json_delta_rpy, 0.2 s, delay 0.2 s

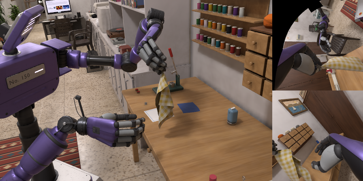R 865 51 227, 49 85 -17, 87 -49 9, 50, tips 26 44 217, 37 120 219, 7 120 219, -22 121 213, -48 125 191. L 907 266 426, 65 -27 -71, 38 93 -1, 0, tips 24 -73 217, 37 -94 222, 7 -85 218, -22 -88 213, -48 -92 191. Camera 1422 -812 860, -48 77 -42, 86 50 -9

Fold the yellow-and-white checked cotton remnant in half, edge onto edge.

{"right": {"position": {"x": -2.6, "y": 5.2, "z": 2.0}, "rotation": {"roll": 2.5, "pitch": 0.1, "yaw": -1.5}}}
